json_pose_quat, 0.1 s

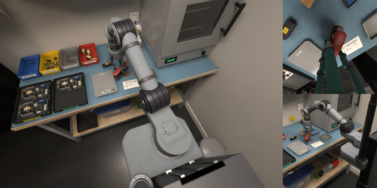R 671 95 81, 0 0 -100, 4 -100 0, 50. Camera 4 147 799, 48 -16 -86, -32 -95 0
{"arm": {"position": [0.671, 0.095, 0.081], "rotation": [0.001, 1.000, 0.022, 0.002], "gripper": 0.050}}

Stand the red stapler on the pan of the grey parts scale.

{"arm": {"position": [0.671, 0.095, 0.082], "rotation": [0.000, 1.000, 0.022, 0.003], "gripper": 0.039}}
